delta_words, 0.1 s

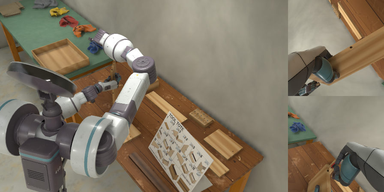R -210 1089 1657, 5 100 6, 52 -8 85, 0, tips 24 45 133, 27 69 136, 9 55 83. L -229 1225 1609, 9 3 100, -100 1 9, 8, tips 21 -44 153, 29 -72 154, 6 -73 154. Base. Camera 1500, -1 66 75, 100 1 0

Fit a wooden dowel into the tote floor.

R left 2 down 22 away 1 tipaway 0t501503499i500497499m500500500 L right 1 down 1 tipaway 0 close 8t509456478i501535481m501516492 B500500500
